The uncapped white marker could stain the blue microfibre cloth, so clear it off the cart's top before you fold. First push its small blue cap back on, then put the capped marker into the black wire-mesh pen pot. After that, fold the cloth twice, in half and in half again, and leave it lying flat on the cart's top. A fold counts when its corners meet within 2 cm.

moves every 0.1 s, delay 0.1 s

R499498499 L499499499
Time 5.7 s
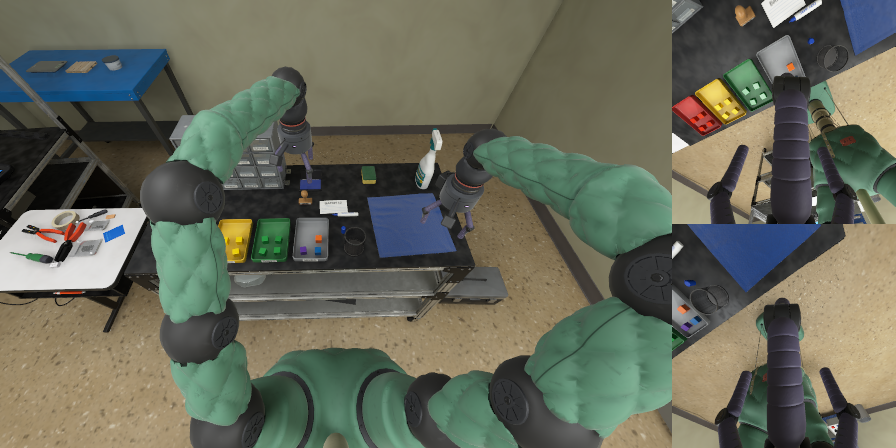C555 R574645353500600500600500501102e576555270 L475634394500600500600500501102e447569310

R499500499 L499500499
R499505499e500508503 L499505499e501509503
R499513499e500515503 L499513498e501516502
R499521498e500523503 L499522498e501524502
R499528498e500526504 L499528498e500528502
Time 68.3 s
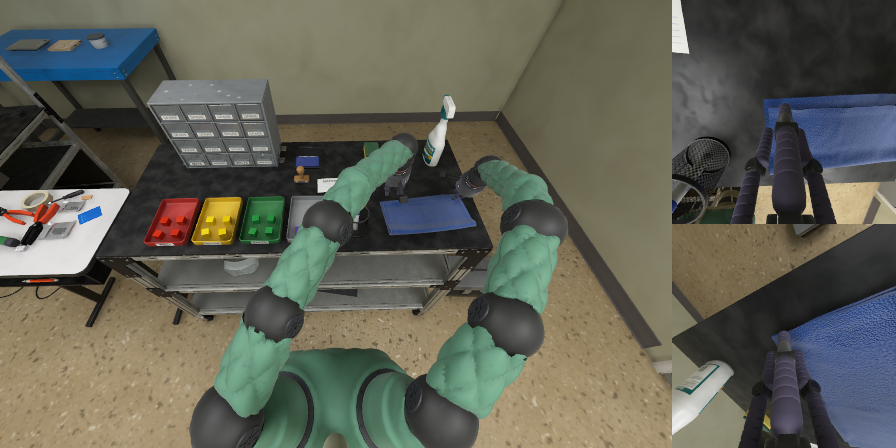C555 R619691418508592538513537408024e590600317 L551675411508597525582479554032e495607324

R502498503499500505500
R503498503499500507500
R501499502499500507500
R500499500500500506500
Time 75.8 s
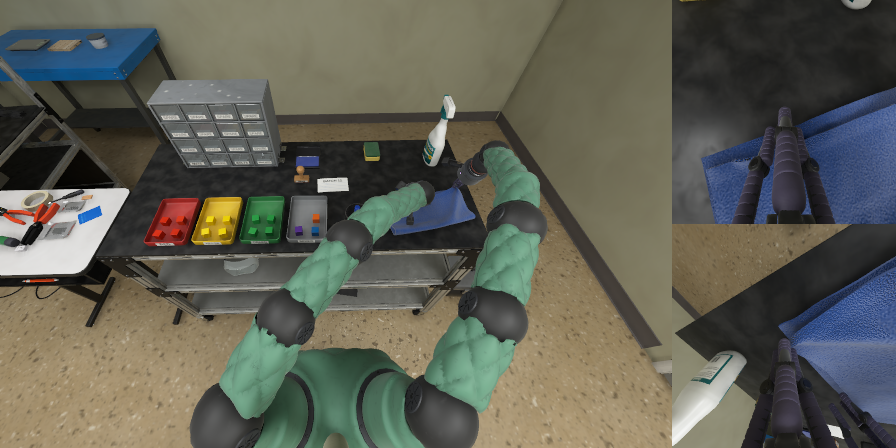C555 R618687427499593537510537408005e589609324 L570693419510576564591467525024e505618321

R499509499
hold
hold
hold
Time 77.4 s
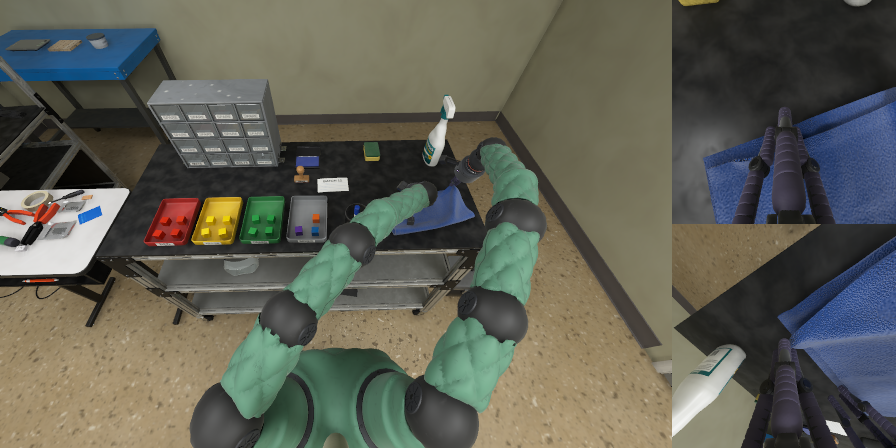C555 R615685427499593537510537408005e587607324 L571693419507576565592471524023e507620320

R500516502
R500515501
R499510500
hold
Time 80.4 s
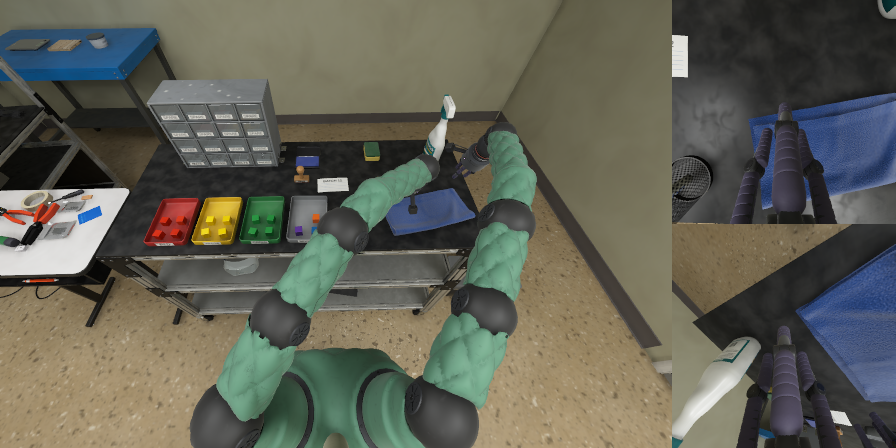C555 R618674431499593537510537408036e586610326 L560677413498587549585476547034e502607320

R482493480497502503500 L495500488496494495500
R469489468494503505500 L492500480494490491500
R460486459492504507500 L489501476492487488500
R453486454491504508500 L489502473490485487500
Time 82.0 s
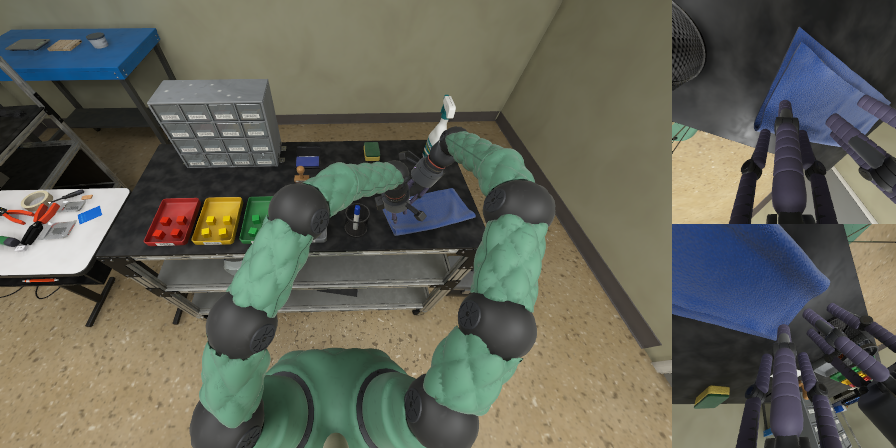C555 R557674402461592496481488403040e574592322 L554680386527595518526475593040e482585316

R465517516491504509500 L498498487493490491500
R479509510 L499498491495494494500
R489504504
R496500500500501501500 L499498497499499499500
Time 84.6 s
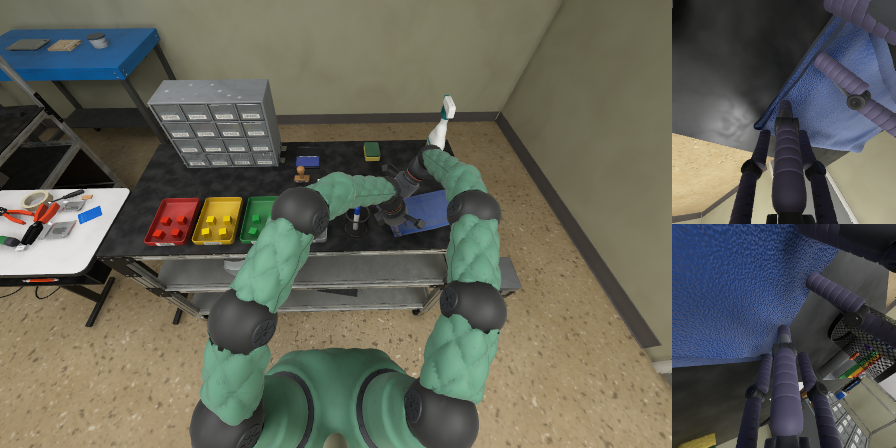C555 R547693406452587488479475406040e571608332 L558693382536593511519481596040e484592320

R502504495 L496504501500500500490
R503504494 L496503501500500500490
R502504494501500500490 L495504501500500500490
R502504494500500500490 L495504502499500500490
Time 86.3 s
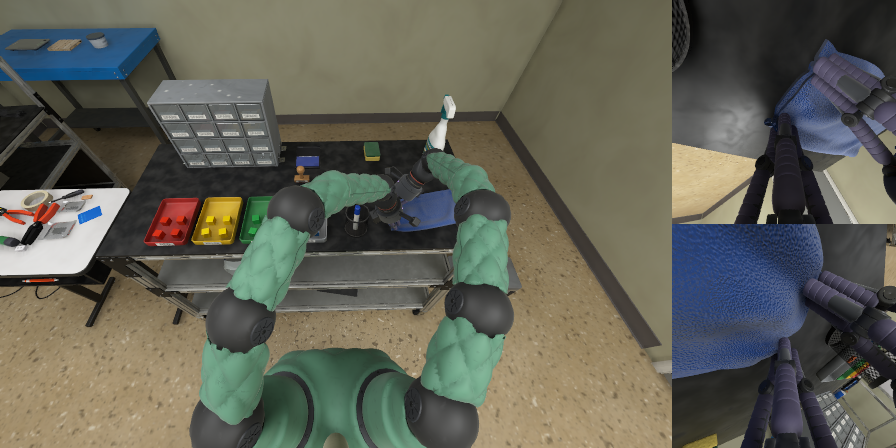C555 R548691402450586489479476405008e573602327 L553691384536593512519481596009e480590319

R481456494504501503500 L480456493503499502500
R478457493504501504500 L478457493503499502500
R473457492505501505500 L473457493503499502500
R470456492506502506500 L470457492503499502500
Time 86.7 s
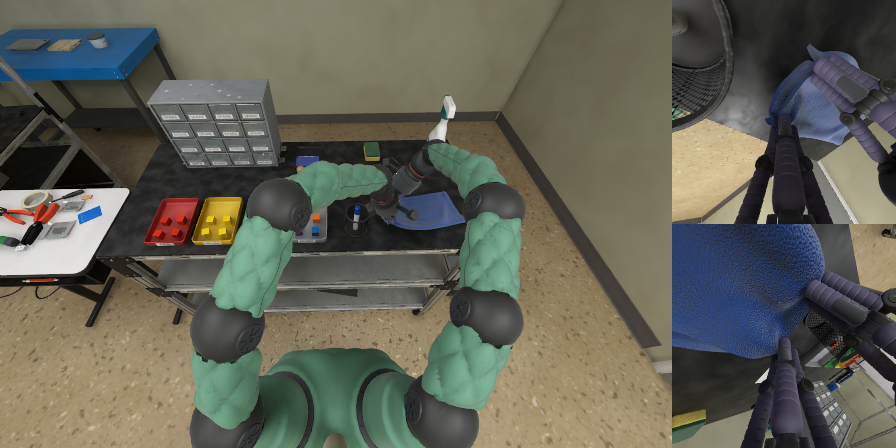C555 R541676400447584494479480404008e572592322 L546676383534593516518477596009e474580314

R474456493507502507500 L473456493504499502500
R486458495509503508500 L484459495505499503500
R509468500509503509500 L507469500506499504500
R532480506509503509500 L529480505506499504500
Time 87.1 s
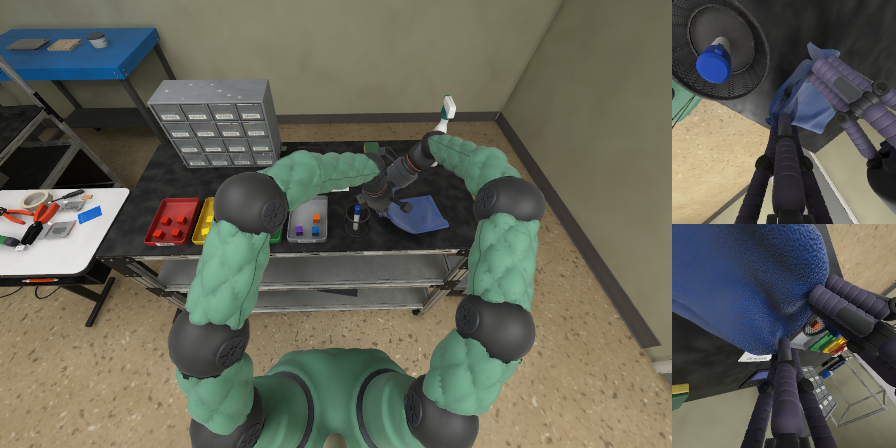C555 R536663399440580503478487403008e573583315 L541663382531593521518473595009e469572308

R547492510509503509500 L544492509506498503500
R553501512509502509500 L550501511506498503500
R552510511509502508500 L550510511505498502500
R549518510508502507500 L548518510505499502500
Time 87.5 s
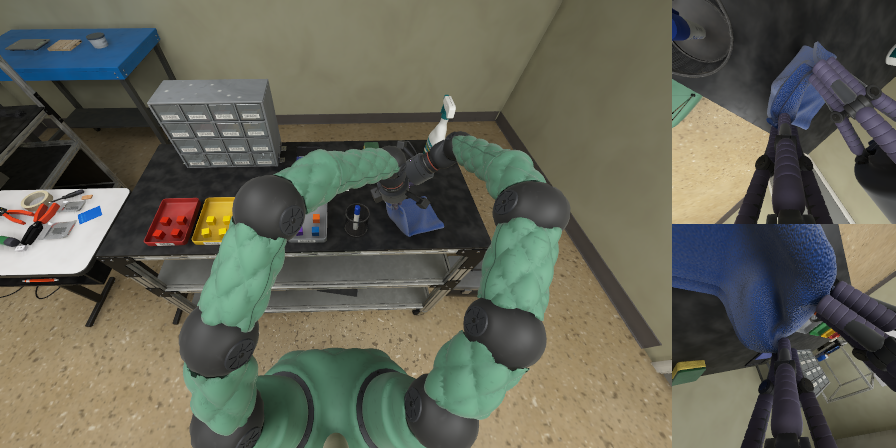C555 R549662402433574511476493403007e581586314 L553662384527593526517469593009e481577309

R546525509507502506500 L546525510505499502500
R544529508507502506500 L543529509505499502500
R538528507506502505500 L538528508505499501500
R532523506505502504500 L531523506
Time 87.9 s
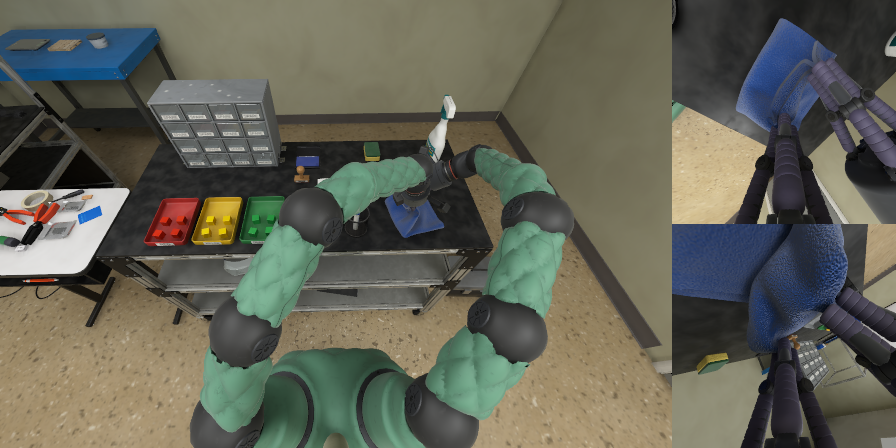C555 R564670405428567518475499403007e588596316 L568671387524592530517465592009e494588312

R519514503 L520514503
R509506501 L509506501502500500500
hold
hold
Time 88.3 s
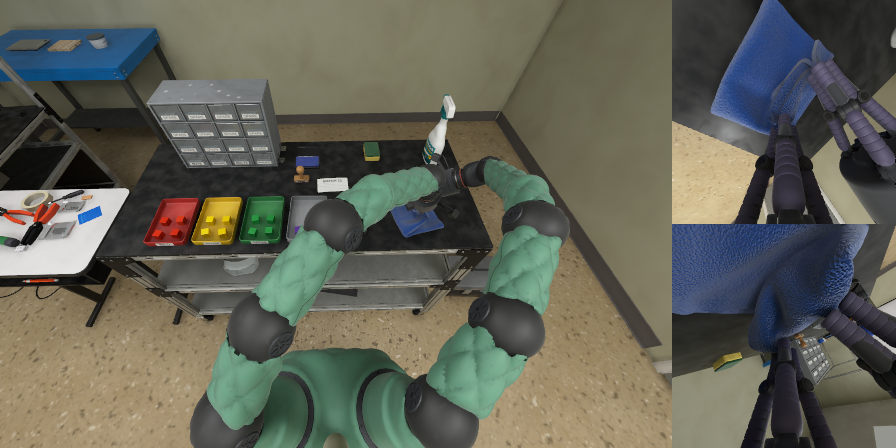C555 R571676407427565521473501404007e590600317 L575676389524591533517463591009e498592312

hold
hold
hold
R505505499501501501500 L505505499
R512512500502501501500 L512512499
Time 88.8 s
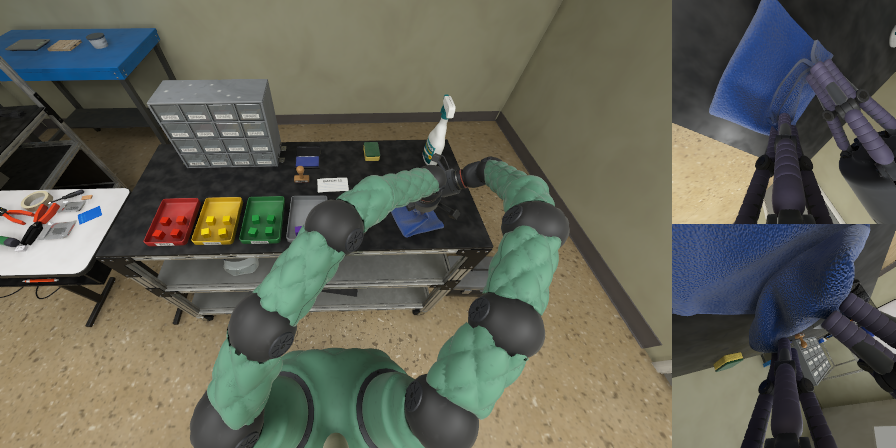C555 R571676407427565521473502404007e591600317 L575676389524591533517462591009e498593313

R519520500502501502500 L519520499
R522522501502501502500 L522522500501500501500
R521520501 L520520500
R517517501 L517517500
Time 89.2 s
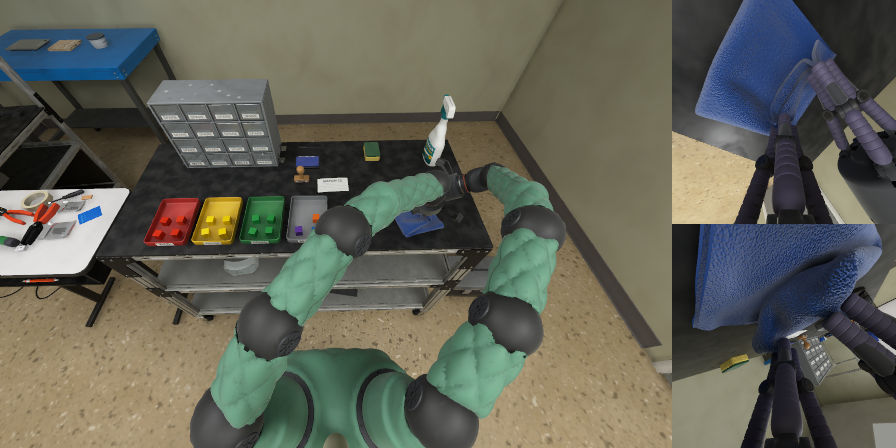C555 R577682407426563523472503404007e594607318 L581682389523591533517463591009e504601313

R514513501501501500500 L513514501
R511511501501501500511 L511511501501500499510
R507505502 L509507499
R502499503500500500533 L508502496501500499531
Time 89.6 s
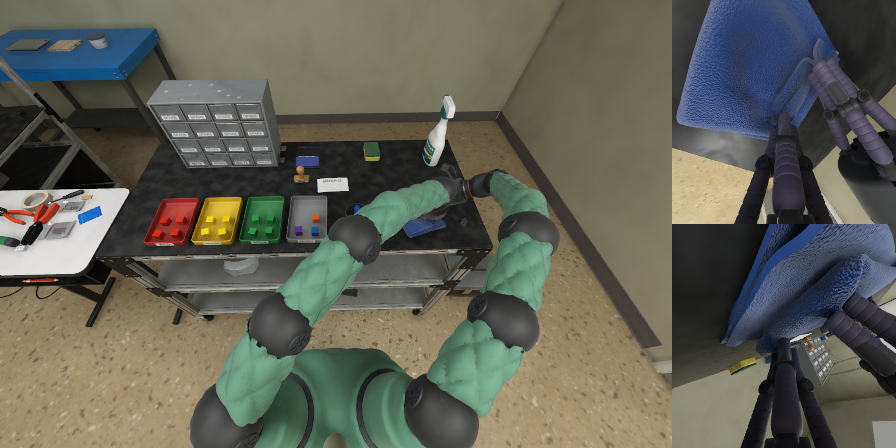C555 R582688408426562524471503404010e596612319 L586688390523591534517462591009e508607314

R497492505 L508499492
R494490506 L509498490500500500500
R495491504 L507499491
R497493502 L504498494
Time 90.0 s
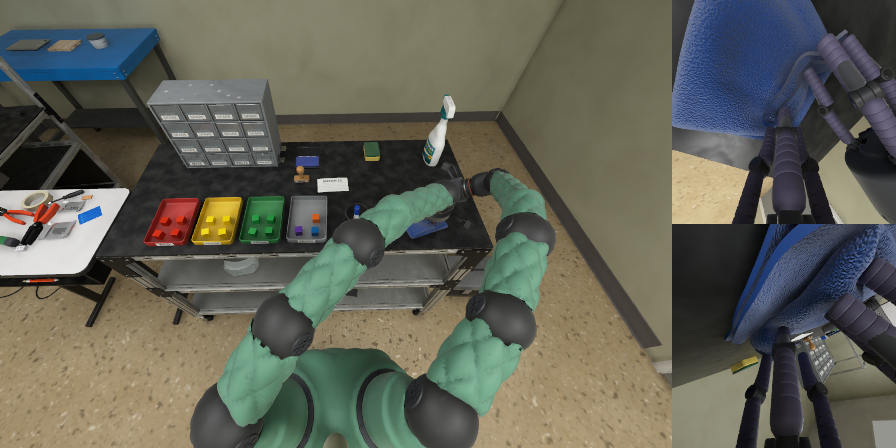C555 R582686410426562524472503404040e595613321 L589688388523591534517462591039e510608313

R498490500 L500493497
R498485500 L498485498
R499475499 L498475499
R499466499 L498466499
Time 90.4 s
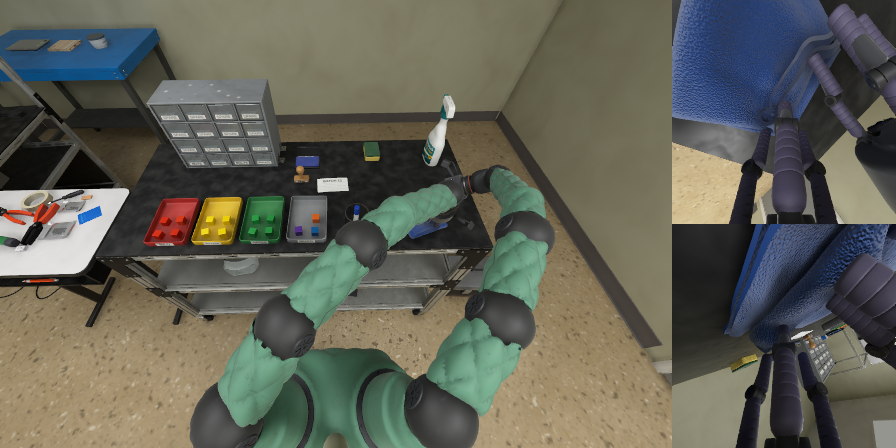C555 R581683410426562524472503404040e594611320 L589686387523591534517462591040e510606312

R499460498 L499460499
R499459498 L499458499
R499469498 L499469498
L499482498
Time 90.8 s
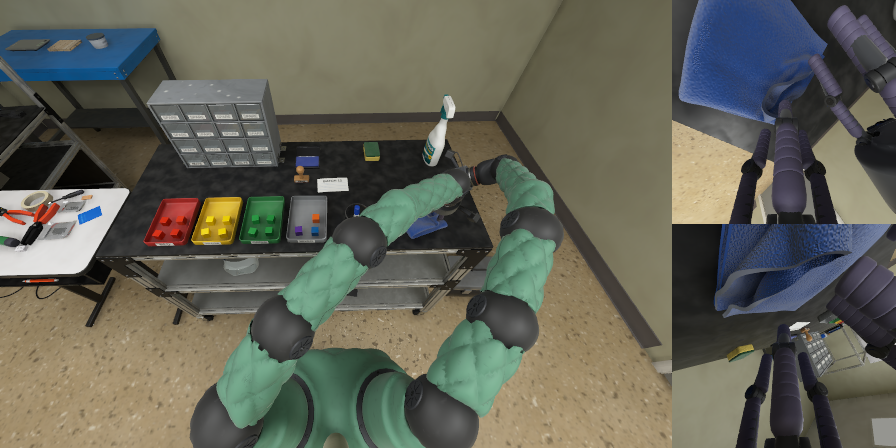C555 R582671410426562524472503404040e594605318 L590674387523591534517462591040e509601311

hold
hold
hold
hold
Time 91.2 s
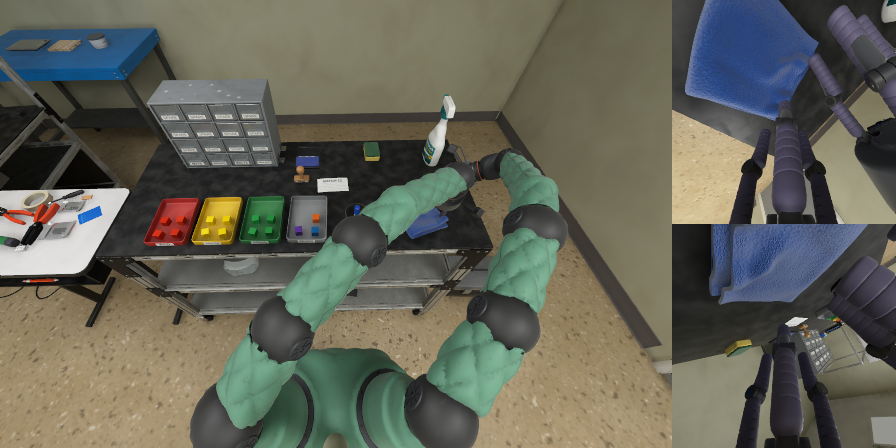C555 R582669410426562524472503404040e593604318 L590672387523591534517462591040e509601310

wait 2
R499492491 L491492495
R500485482500500500532 L483485491500500500533
R502474469 L472475485
R503467460 L465468479
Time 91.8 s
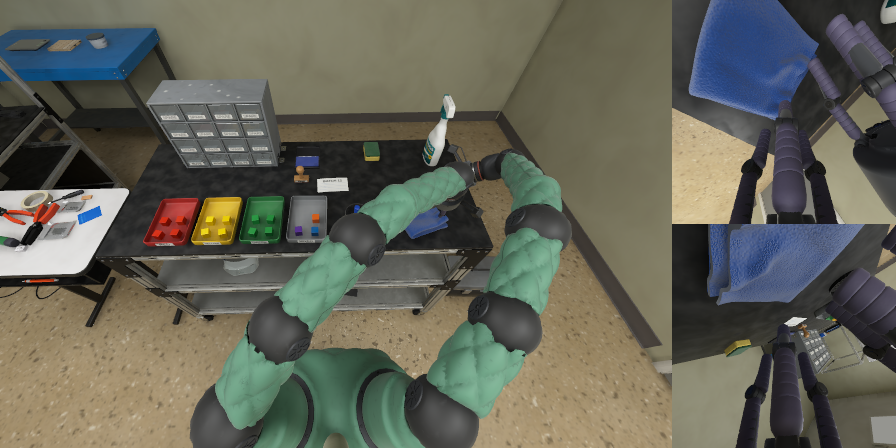C555 R582667407426562524472503404040e594599314 L587669385523591534517462591040e505594309

R504464455 L461465477
R504464455 L461465477
R503469461 L466470480
R502476470 L473476485
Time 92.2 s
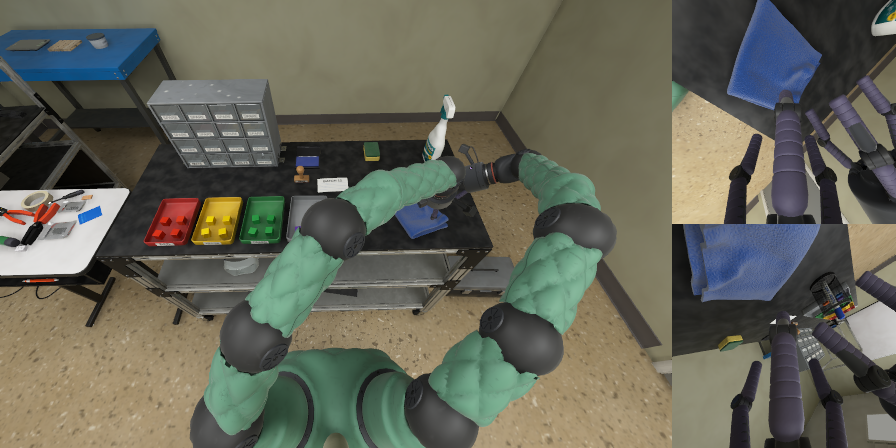C555 R583656394426562525471504404072e595585302 L575659379524591534517461591073e493579304

R501485481 L483485490
hold
hold
hold
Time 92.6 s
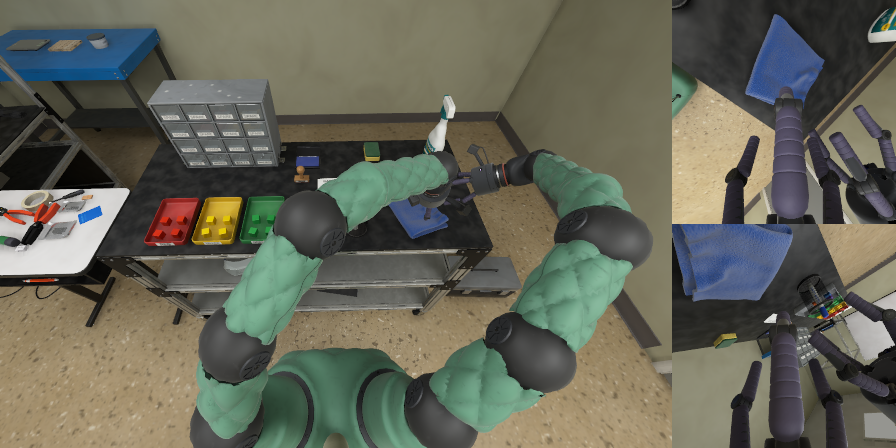C555 R584651388426562524471503404072e595581299 L570654376523591534517462591073e490575302

hold
hold
hold
L499498499
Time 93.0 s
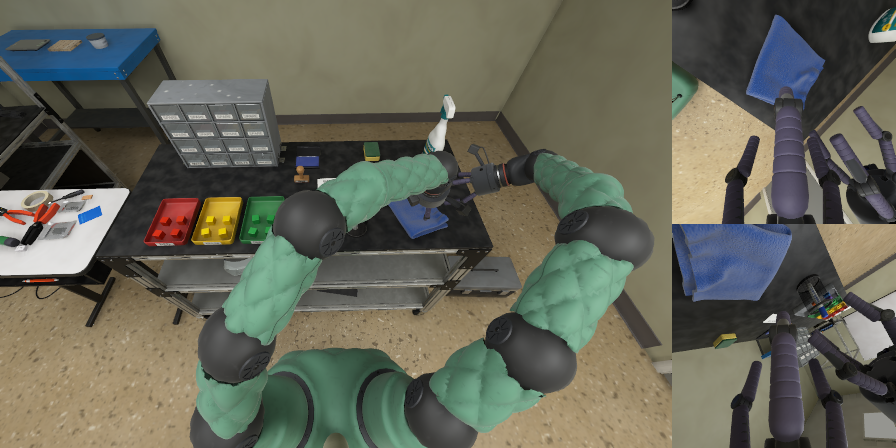C555 R584651388426562524472503404072e595581299 L570654376523591534517462591073e490575302

hold
hold
hold
hold
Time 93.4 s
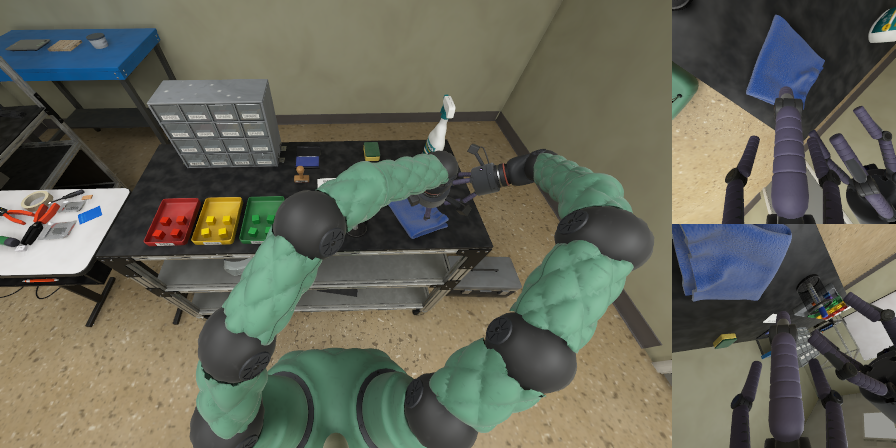C555 R584651388426562524472503404072e595581299 L570654376523591534517462591073e490575302

done
